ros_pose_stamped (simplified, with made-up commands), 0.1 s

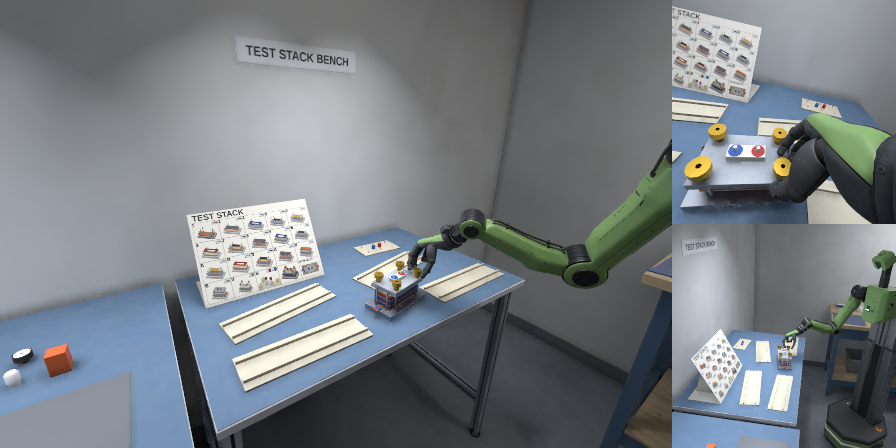R 584 -286 112, 27 24 -93, 66 -75 0, 37, tips 14 19 124, 24 72 126, 3 71 126, -10 40 62. Base. Camera 539 613 559, 31 -89 -32, -94 -33 1
pose: {position: {x: 0.5839, y: -0.2860, z: 0.1118}, orientation: {x: -0.920, y: -0.346, z: -0.171, w: 0.065}}
gripper: {position: 0.0374}
thumb: {thumb_x: 0.0144, thumb_y: 0.0193, thumb_z: 0.1244}
index: {index_x: 0.0241, index_y: 0.0723, index_z: 0.1258}
middle: {middle_x: 0.0025, middle_y: 0.0711, middle_z: 0.1255}
ring: {ring_x: -0.0101, ring_y: 0.0399, ring_z: 0.0618}
base: {forward: 0.0000, left: 0.0000, turn_left: 0.000}

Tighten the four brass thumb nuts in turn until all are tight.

pose: {position: {x: 0.5837, y: -0.2863, z: 0.1121}, orientation: {x: -0.920, y: -0.346, z: -0.171, w: 0.066}}
gripper: {position: 0.0365}
thumb: {thumb_x: 0.0150, thumb_y: 0.0208, thumb_z: 0.1243}
index: {index_x: 0.0240, index_y: 0.0727, index_z: 0.1258}
middle: {middle_x: 0.0054, middle_y: 0.0721, middle_z: 0.1255}
ring: {ring_x: -0.0101, ring_y: 0.0402, ring_z: 0.0652}
